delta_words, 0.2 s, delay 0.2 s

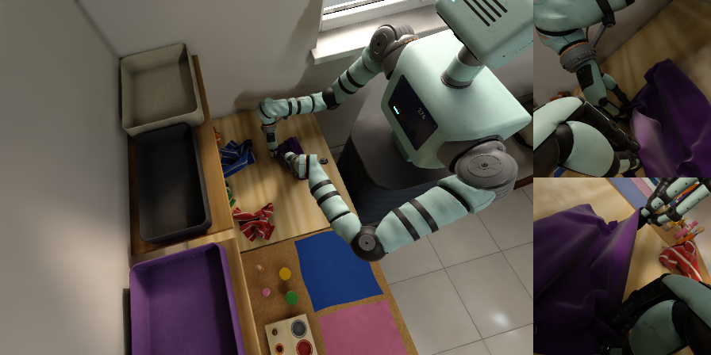R -30 942 533, 0 100 -1, 7 -1 -100, 14, tips 13 25 104, 18 52 106, 3 51 105. L 42 873 425, -1 100 0, 56 0 -83, 0, tips 12 -33 105, 18 -41 105, 3 -39 106. Base. Camera 955, -6 92 40, 100 7 0

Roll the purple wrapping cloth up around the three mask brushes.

R down 4 away 1 tipaway 1 close 11t500506500i500498499m500491500 L right 0t505470484i496521489m501511493 B500500500
